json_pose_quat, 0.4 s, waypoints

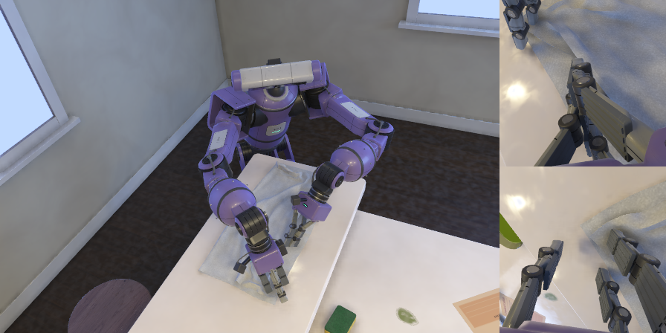R 835 -288 36, 31 15 -94, -95 3 -31, 51. L 693 -188 37, 23 -63 -74, -94 -34 0, 0. Camera 1471 -482 1111, -73 18 -66, 32 94 -10
{"right": {"position": [0.835, -0.288, 0.036], "rotation": [0.165, -0.695, 0.697, -0.060], "gripper": 0.051}, "left": {"position": [0.693, -0.188, 0.037], "rotation": [0.207, 0.763, -0.537, 0.293], "gripper": 0.000}}

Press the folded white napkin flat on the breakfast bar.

{"right": {"position": [0.838, -0.290, 0.035], "rotation": [0.167, -0.696, 0.696, -0.059]}, "left": {"position": [0.694, -0.187, 0.032], "rotation": [0.206, 0.764, -0.537, 0.292]}}
